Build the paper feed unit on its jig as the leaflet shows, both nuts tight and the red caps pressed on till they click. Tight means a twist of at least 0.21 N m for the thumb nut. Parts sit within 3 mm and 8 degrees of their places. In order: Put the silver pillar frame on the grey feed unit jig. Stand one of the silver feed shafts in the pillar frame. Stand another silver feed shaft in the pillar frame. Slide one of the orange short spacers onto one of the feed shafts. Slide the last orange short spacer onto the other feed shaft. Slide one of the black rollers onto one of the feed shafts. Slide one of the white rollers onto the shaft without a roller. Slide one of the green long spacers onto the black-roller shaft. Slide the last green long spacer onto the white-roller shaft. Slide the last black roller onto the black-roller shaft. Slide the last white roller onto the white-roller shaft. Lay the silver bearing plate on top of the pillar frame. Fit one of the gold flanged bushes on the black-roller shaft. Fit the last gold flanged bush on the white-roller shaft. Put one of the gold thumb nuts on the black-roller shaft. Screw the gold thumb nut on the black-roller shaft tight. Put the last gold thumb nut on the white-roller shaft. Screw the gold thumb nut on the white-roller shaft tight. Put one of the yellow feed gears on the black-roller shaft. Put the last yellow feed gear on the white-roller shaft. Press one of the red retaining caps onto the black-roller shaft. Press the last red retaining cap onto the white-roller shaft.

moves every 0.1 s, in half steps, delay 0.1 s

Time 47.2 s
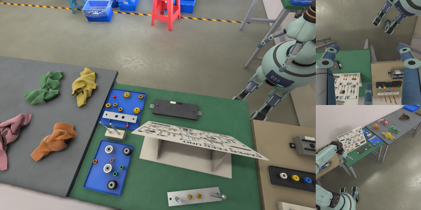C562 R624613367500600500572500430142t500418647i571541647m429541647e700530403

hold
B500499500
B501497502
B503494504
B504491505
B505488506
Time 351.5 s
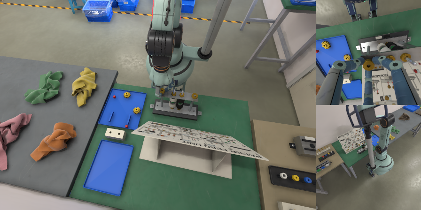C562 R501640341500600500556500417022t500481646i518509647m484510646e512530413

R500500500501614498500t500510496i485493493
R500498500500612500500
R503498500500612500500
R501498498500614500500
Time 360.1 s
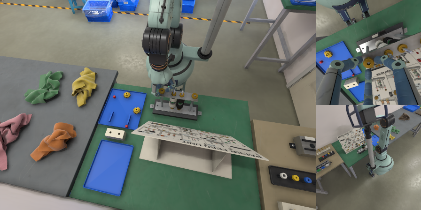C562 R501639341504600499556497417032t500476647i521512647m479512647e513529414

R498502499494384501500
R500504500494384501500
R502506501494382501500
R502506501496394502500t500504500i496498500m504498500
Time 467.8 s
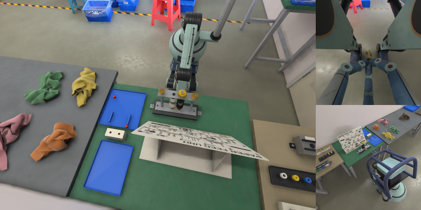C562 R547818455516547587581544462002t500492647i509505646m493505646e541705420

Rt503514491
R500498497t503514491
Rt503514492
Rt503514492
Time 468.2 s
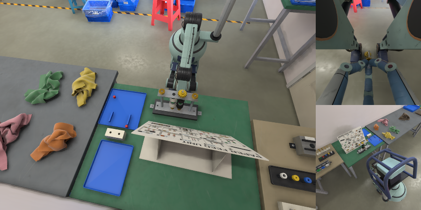C562 R546817453515548587581544461002t500492646i509505646m493505646e541702419

Rt503514492
Rt503514492
Rt503514492
Rt503514492
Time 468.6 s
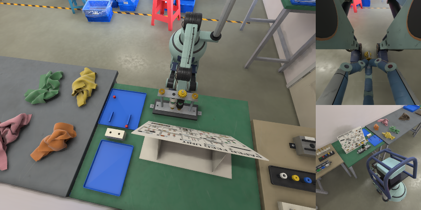C562 R546817453515548587581544461002t500492646i509505646m493505646e541702419

Rt503514492
R498502503497500500500t503514492
R495504507494500501500t503514492
R494504508494500501500t503514492
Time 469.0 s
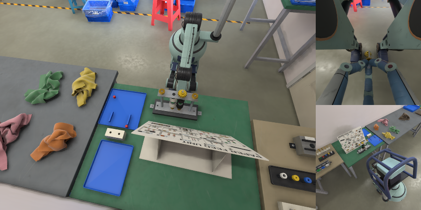C562 R546817454515548586581544461002t500492646i509505646m493505646e541702419

R494504505494500501500t503514492
R494504505494500501500t503514492
Rt503514492
R498500503t503514492
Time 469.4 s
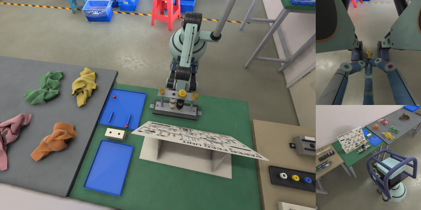C562 R545818455515553584581542459002t500492646i509505646m493505646e539700418

Rt503514492
R500500500t503514492
Rt503514492i476487482
Rt503514492
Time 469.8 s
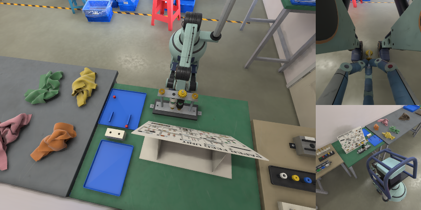C562 R545818455515553584581542459002t500492646i509505646m493505646e539700418

Rt503514492
Rt503514492
Rt503514492
R500500500t503514492
R499504502t503514492
R498508503t503514492
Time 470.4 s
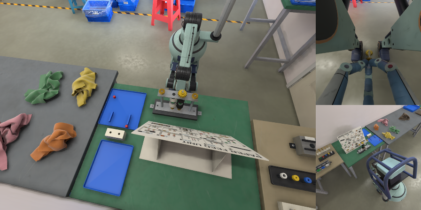C562 R545819455515553584581542459002t500492646i509505646m493505646e539700418

R498508503497500500500t503514492
R499504502494500501500t503514492
R500502500492500501500t503514492
R501502498490500503500t503514492
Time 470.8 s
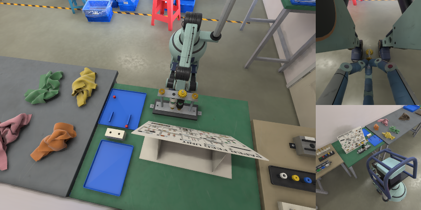C562 R544820456515555582581542458002t500492646i509505646m493505646e539700418

R501500498490500503500t503514492
R501498496490500500500t503514492
R501496496490500500500t503514492
R499494494492500501500t503514492
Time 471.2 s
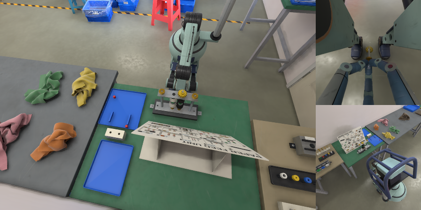C562 R545820455514561578580539455002t500492646i508505646m493505646e539696416

R497494493493500503500t503514492
R499496492494500501500t503514492
R499494492494500501500t503514492
R499492492492500501500t503514492
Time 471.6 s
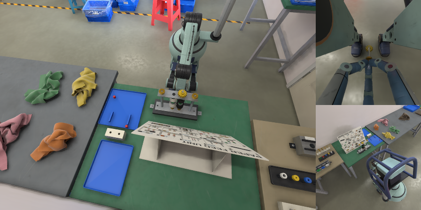C562 R544819454513565574580538453002t500492646i508505646m492505646e538692415

R497490493492500501500t503514492
R499490492492500501500t503514492
R499492494492500501500t503514492
R501494496492500501500t503514492
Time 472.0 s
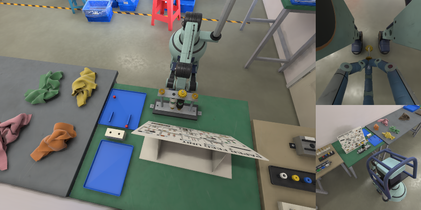C562 R544818452513570570579536450002t500492646i508505646m492505646e538688413

R500496497t503514492
Rt503514492
Rt503514492
Rt503514492
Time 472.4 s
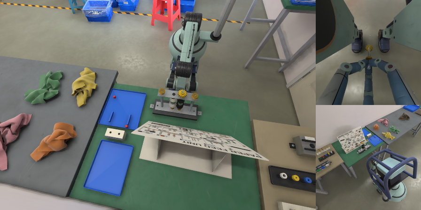C562 R544817452512572568579535449002t500492646i508505646m492505646e538685413

Rt503514492
Rt503514492
Rt503514492
Rt503514492
Rt503514492
R499496494497500500500t503513492
R498494489494500501500t503513492
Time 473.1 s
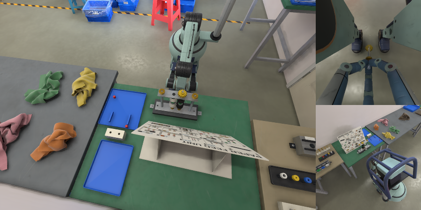C562 R544817452512572568579534449002t500492646i508505646m492505646e538685413

R498494486493500503500t503513492
R498494486492500501500t503514492
R497494483492500501500t503514493
R496492482493500500500t503514493m520491487
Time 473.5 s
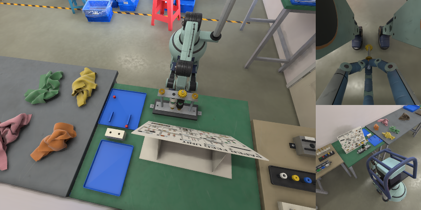C562 R543816448511576564579532447002t500492646i508505646m492505646e538682412

R497492480493500500500t503514493
R498494482493500503500t503514492
R500496480494500501500t503514492
R498498479496500499500t503514492
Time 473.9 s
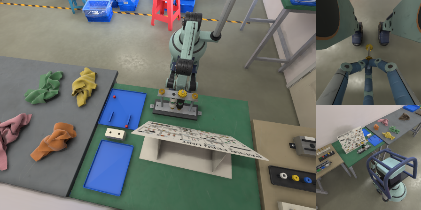C562 R543815444511579560578530446002t500492646i508505646m492505646e538678411

R496498478497500500500t503514492
R496498478t503514492i477488483
R497498483t503514492
R497500490t503514492
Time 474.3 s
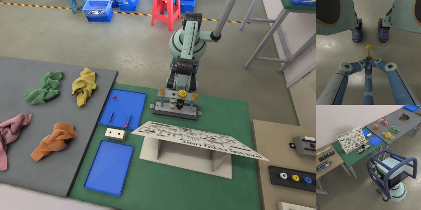C562 R542814439511580559578530445002t500492646i508505646m492505646e538677411

R497500493t503514492
Rt503514492
Rt503514492
Rt503514492
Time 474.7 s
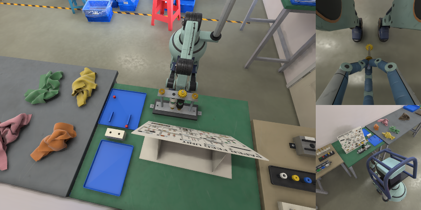C562 R542814438511580559578530445002t500492646i508505646m492505646e538677411

Rt503514492
Rt503514492
Rt503514492
Rt503514492
Rt503514492
R499500494499500502500t503514492
R498498486497500500500t503514492
R497498480t503514492
R497500480t503514492
R496498478499500502500t503514492
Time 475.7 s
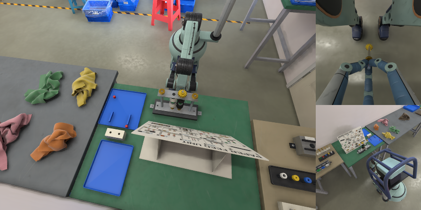C562 R541814436510581558578529445002t500492646i508505646m492505646e538677411

R496496475497500500500t503514492
R495496472t503514492
R494498474497500500500t503514492
R494500474t503514492
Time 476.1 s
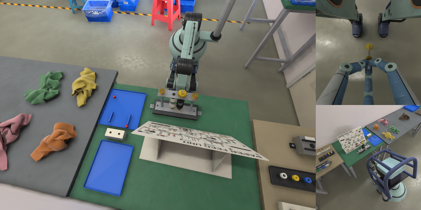C562 R540813430510582557578529445002t500492646i508505646m492505646e538677411

R496500475t503514492
R496498478497500500500t503514492
R497498480t503514492
R497500483t503514492m520491486
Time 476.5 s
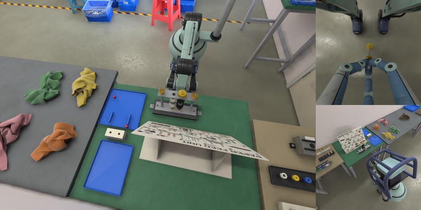C562 R539813425510583555578528444002t500492646i508505646m492505646e538677411

R499500487t503514492
R500500493506500499500t503514492
R500500497511500498500t503514492
R498500499514500498500t503514492
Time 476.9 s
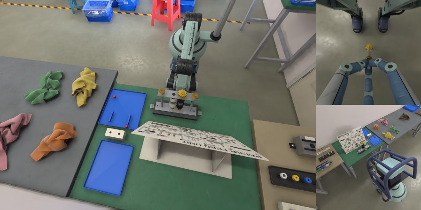C562 R539813422510582556578529444002t500492646i508505646m492505646e538679411

R498498499514500498500t503514492
R501492498t503514492
R501486498t503514492m520491487
R501476496498500499500t503514492
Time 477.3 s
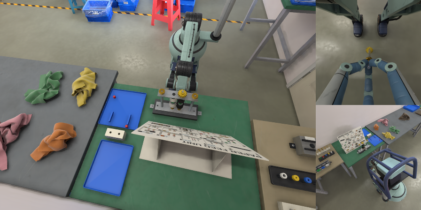C562 R539812422511577563579532447002t500492646i508505646m493505646e538683412

R500468493497500500500t503514492
R498462489494500501500t503514492
R498458486492500501500t503514492
R496462485494500501500t503514492
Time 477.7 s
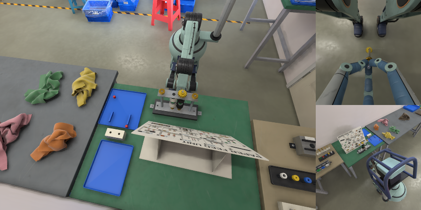C562 R539806421511579561579531446002t500492646i508505646m493505646e538675411

R496472485497500500500t503514492
R499486492t503514492
Rt503514492
R500500500500500500500t503514492
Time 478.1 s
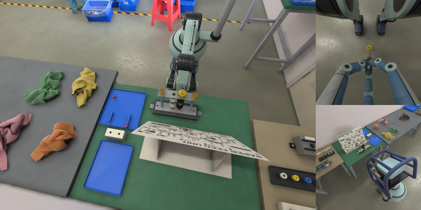C562 R538800418510581558578529445002t500492646i508505646m493505646e538668410

Rt503514492
Rt503514492
Rt503514492
Rt503514492
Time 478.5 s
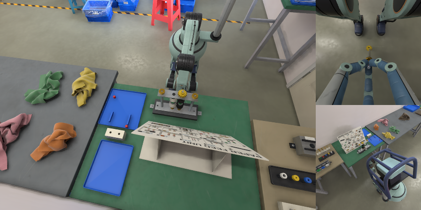C562 R538800418510581558578529445002t500492646i508505646m493505646e538668410

Rt503514492
R500494500497500500500t503514492
R503474500490498500500t503514492
R506450499484498501500t503514492
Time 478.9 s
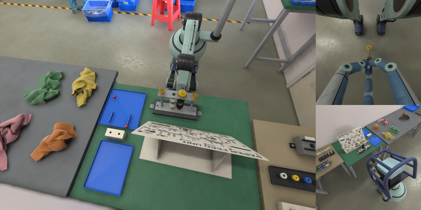C562 R538800418510581557578529445002t500492646i508505646m493505646e538667410

R511424498479496502500t503514492
R512404497474494501500t503514492
R510390497477492501500t503514492
R505386493483492500500t503514492
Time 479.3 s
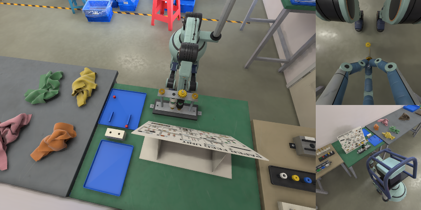C562 R540785417508590544580521443002t500492646i508505646m493505646e540645411

R504388488487492498500t503514492
R503388482487490498500t503514492
R502392480488488496500t503514492
R498394479490488497500t503514492
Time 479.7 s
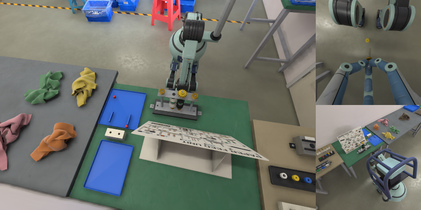C562 R541761414506595532584513447002t500492646i508505646m493505646e542618419

R494394481490488497500t503514492
R493390483488488499500t503514492
R494392484490488500500t503514492
R496394482491488499500t503514492
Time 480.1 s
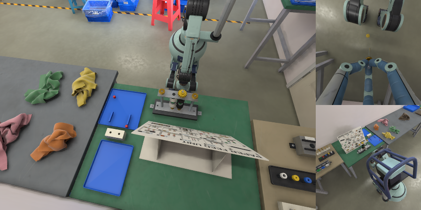C562 R540737410504597523588507454002t500492646i508505646m493505646e544598433

R496392485491490499500t503514492
R494396491493490500500t503514492
R494392491493490500500t503514492
R494392491493490500500t503514492
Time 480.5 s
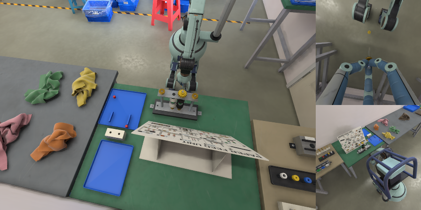C562 R539713407503599516592504461002t500492646i508505646m493505646e547583450

R494392491493492500500t503514492
R493396493494492501500t503514492
R489394495496492499500t503514492
R487394498496492499500t503514492
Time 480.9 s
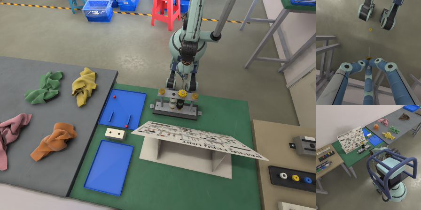C562 R538690405502599510594502467002t500492646i508505646m492505646e550574466

R484394498494492501500t503514492
R482394497494492501500t503514492
R486392500496494499500t503514492
R490394503497494500500t503514492
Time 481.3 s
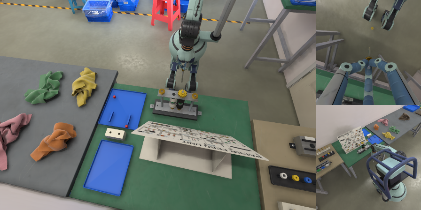C562 R534666404501600506596500473002t500492646i508505646m492505646e553570478

R491392509497494500500t503514492
R489390512497494500500t503514492
R488388513497494500500t503514492
R488390513497494500500t503514492
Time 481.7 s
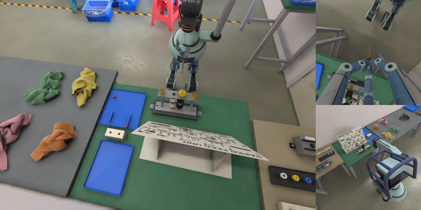C562 R532642406501600503597500477002t500492646i508505646m492505646e555568487

R490394510t503514492
R493394510500496500500t503514492
R495394511500496500500t503514492
R496394512500496500500t503514492
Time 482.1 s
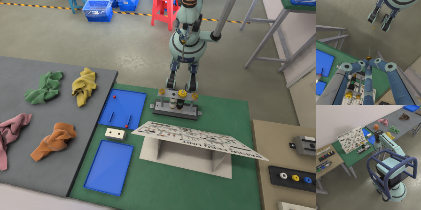C562 R530618408500600501598500481002t500492646i508505646m492505646e556568490

R497398508t503514492
R498408503500498500500t503514492i477488484
R497434500t503514492
R496456502t503514492
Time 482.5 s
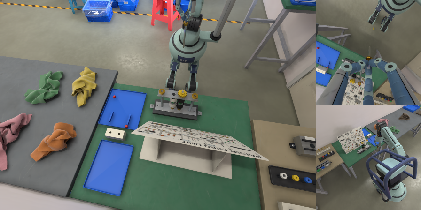C562 R529596410500600500599500483002t500492646i508505646m492505646e555568486

R497476500t503514492
R500488500t503514492
Rt503514492
Rt503514492
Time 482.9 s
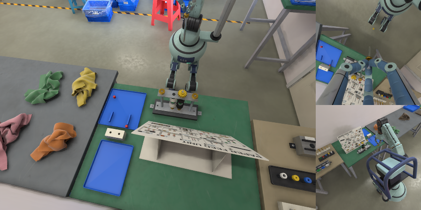C562 R529590411500600500599500483002t500492646i508505646m492505646e554569482

Rt503514492m520490486
Rt503514492
Rt503514492
Rt503514491
Rt503514491
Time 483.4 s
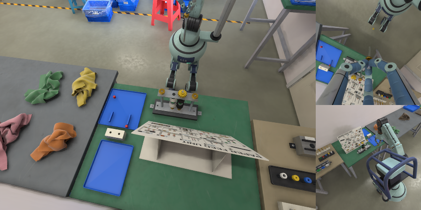C562 R529590411500600500599500483002t500492646i508505646m492505646e554569482

Rt503514492
Rt503514492 B502500500
Rt503514492i478489484 B508500500
Rt503515492 B518500500
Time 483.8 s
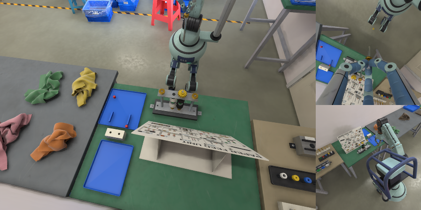C562 R529589410500600500599500483002t500492646i508505646m492505646e554569482

Rt503515492 B530500500
Rt503514492 B541499500
Rt503515492 B550499501
Rt503515492 B557500501
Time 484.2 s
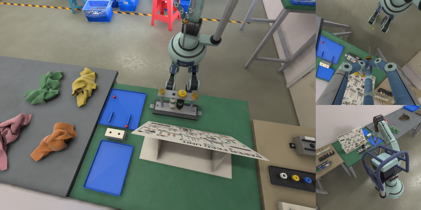C562 R526590396500600500599500483002t500492646i508505646m492505646e552569471

Rt503515492 B561500501
Rt503515492 B564499500
Rt503515491 B565499500
Rt503515491 B562499501
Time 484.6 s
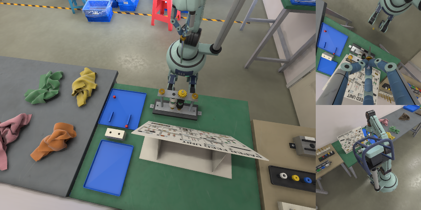C562 R521590369500600500599500483002t500492647i508505646m492505646e547569444

Rt503515491 B558500501
Rt503514492 B553500501
Rt503514492 B544500500
Rt503514492 B534499500
